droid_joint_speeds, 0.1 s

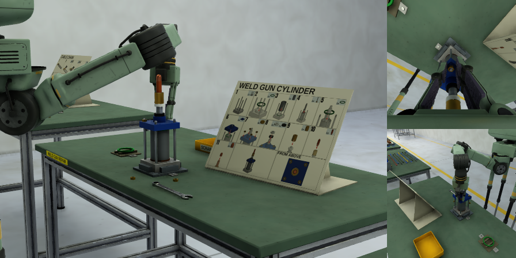R joints 35 115 -87 92 -63 101 18, 704 102 170, -11 -10 -99, 64 -77 1, 19. Torso joints 570. Base. Camera -195 -1355 408, 56 81 -17, 82 -57 0

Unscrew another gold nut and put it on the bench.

[0.02, -0.02, 0.03, 0.01, -0.02, 0.02, 1.15, 0.92, -0.003, 0.000, 0.000, 0.00]
